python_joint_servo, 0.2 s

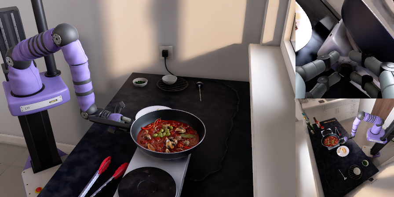R joints -30 61 -2 114 -11 -73 45, 606 353 50, 75 63 -21, 55 -42 72, 12, tips 18 -15 146, 18 14 147, -18 16 147, -18 -15 147. Torso joints 530. Camera 1500 -76 769, -77 40 -49, 48 87 -4
arm.servo_j([-0.531, 1.058, -0.035, 1.993, -0.193, -1.276, 0.784])
arm.gripper.move(0.012)
arm.move_thumb(0.018, -0.015, 0.146)
arm.move_index(0.018, 0.014, 0.147)
arm.move_middle(-0.018, 0.016, 0.147)
arm.move_ring(-0.018, -0.015, 0.147)
torso.move(0.530)

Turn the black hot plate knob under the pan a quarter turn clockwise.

arm.gripper.move(0.005)
arm.move_thumb(0.018, -0.011, 0.146)
arm.move_index(0.018, 0.009, 0.147)
arm.move_middle(-0.018, 0.016, 0.146)
arm.move_ring(-0.018, -0.011, 0.146)
